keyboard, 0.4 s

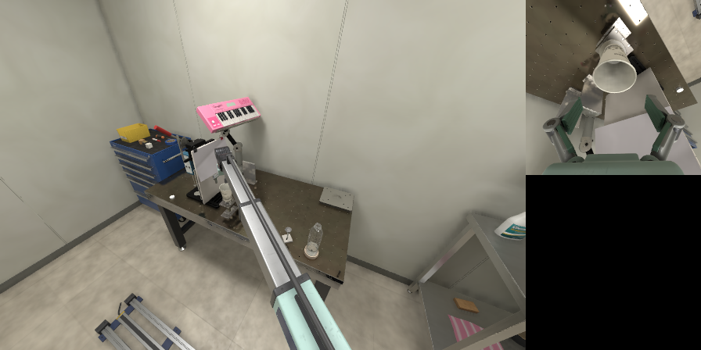R -228 613 869, -11 94 32, -94 0 -33, 96. Base. Camera 781, 0 55 83, 100 0 0

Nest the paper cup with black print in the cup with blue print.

> a1 f25 s6
